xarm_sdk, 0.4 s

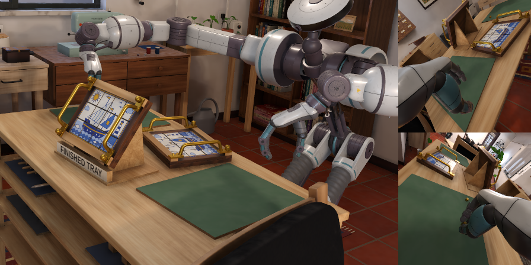R 706 -648 92, 2 3 -100, 52 85 4, 7, tips 21 41 154, 30 68 154, 6 69 155. L 678 257 121, 0 0 -100, -71 70 0, 66, tips 21 -15 153, 30 -101 155, 5 -101 154. Base. Camera 1997 1104 693, -70 -63 -32, -69 72 8
right.set_servo_cartesian([705.7, -648.0, 92.4, 177.8, 0.2, 148.4])
right.set_gripper_position(53)
right.move_thumb(21.3, 40.8, 153.7)
right.move_index(29.6, 68.2, 154.2)
right.move_middle(5.5, 69.0, 155.1)
left.set_servo_cartesian([678.5, 257.3, 121.1, -179.8, 0.1, -134.4])
left.set_gripper_position(470)
left.move_thumb(21.0, -14.8, 153.2)
left.move_index(30.2, -101.3, 154.8)
left.move_middle(5.5, -100.7, 154.4)
base.move(0.0, 0.0, 0.0)

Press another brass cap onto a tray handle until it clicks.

right.set_servo_cartesian([708.5, -605.5, 105.7, 178.1, 0.8, 148.9])
right.set_gripper_position(0)
right.move_thumb(21.4, 51.0, 151.6)
right.move_index(30.0, 63.5, 152.8)
right.move_middle(6.0, 63.7, 152.8)
left.set_servo_cartesian([678.7, 257.3, 120.8, -179.8, 0.1, -134.4])
left.move_thumb(20.9, -14.9, 153.2)
left.move_index(30.2, -101.5, 154.8)
left.move_middle(5.5, -100.0, 154.4)
base.move(-0.1, 0.0, 0.0)
